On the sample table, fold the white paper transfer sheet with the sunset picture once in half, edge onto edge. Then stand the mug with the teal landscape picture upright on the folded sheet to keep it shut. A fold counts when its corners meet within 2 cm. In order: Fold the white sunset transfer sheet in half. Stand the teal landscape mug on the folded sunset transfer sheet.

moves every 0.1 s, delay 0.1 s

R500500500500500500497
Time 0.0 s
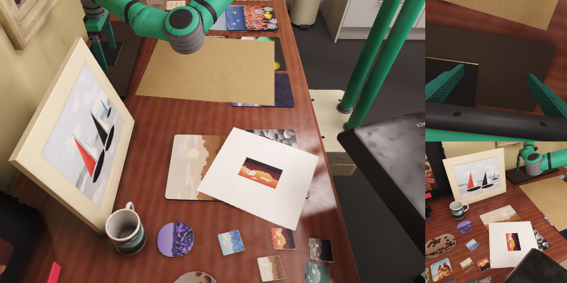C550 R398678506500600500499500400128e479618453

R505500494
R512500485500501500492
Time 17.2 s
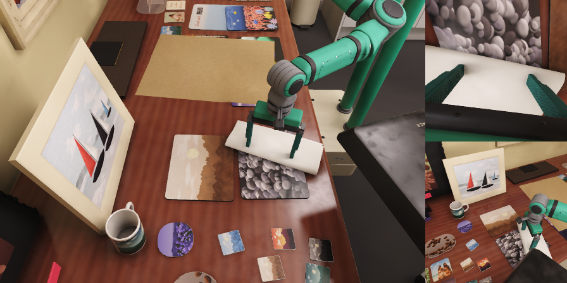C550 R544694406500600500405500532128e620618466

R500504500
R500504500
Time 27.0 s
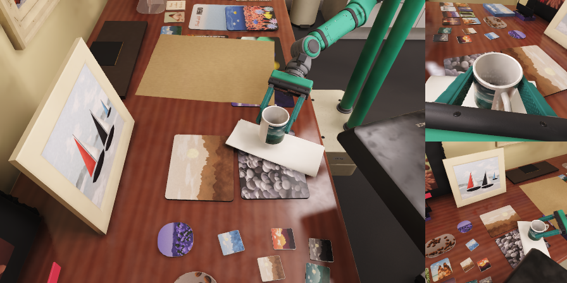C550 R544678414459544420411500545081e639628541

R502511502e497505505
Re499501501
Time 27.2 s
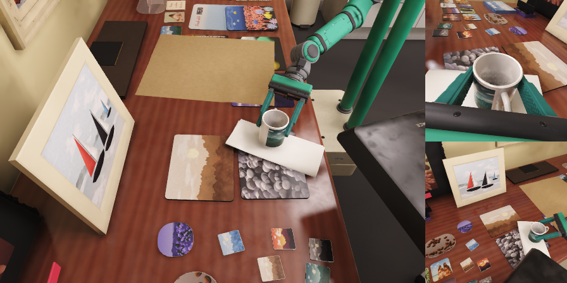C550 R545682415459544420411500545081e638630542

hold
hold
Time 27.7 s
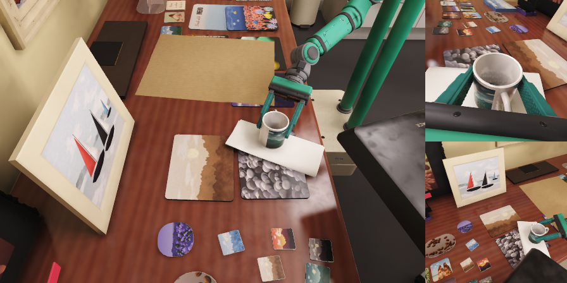C550 R545682415459544420411500545081e638630542

R500502500
R500503500
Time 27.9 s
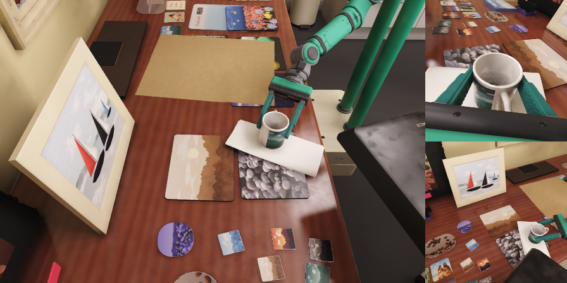C550 R545683415459544420411500545081e638630542

R500503500
R500502500
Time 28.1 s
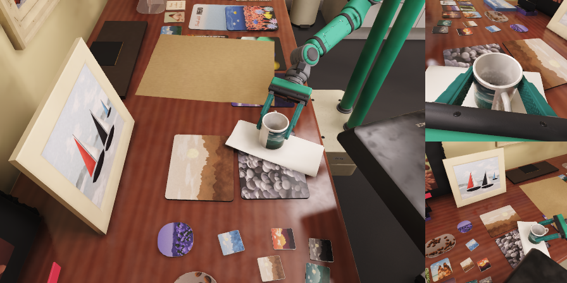C550 R545683415459544420411500545081e637630542

R500499500
hold
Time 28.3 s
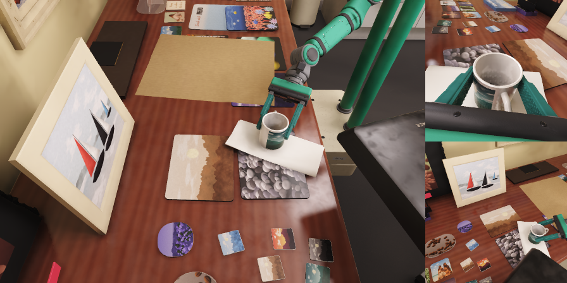C550 R545683415459544420411500545081e637630542

hold
hold
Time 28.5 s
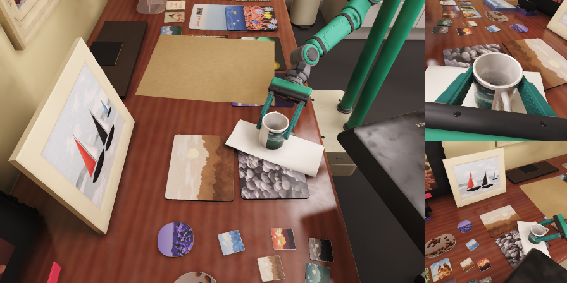C550 R545683415459544420411500545081e637630542

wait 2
R500500500500500500535
hold
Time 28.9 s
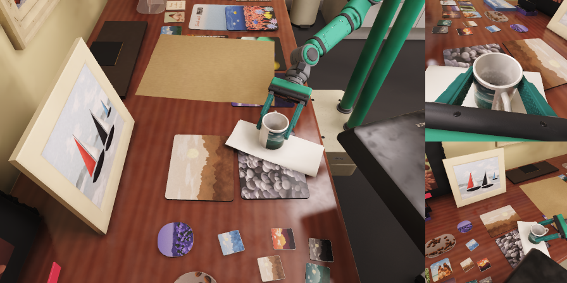C550 R545683415459544420411500545096e637630542

hold
hold
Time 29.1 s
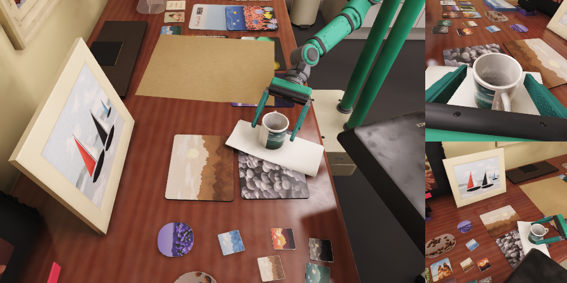C550 R545683415459544420411500545116e637630542

hold
R500493501
R501484503
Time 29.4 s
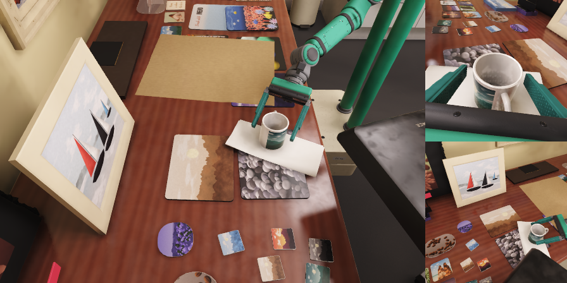C550 R545682415459544420411500545116e638630542

R501476504
R502471503
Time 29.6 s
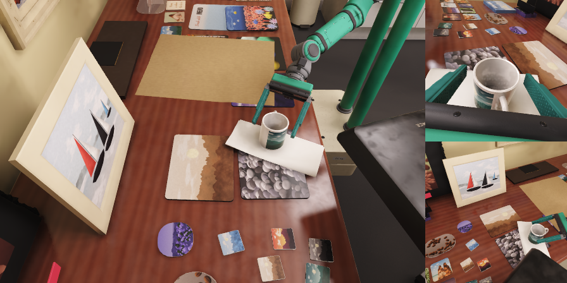C550 R546677416459544420411500545116e640626541

R502468503
R502468504e508481501
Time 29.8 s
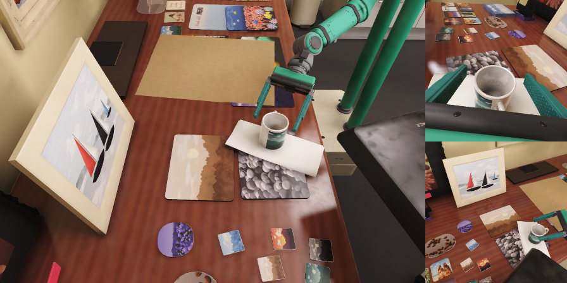C550 R546670416460544420411500545116e643620540

R501473503e506485502
R501479503e505487500
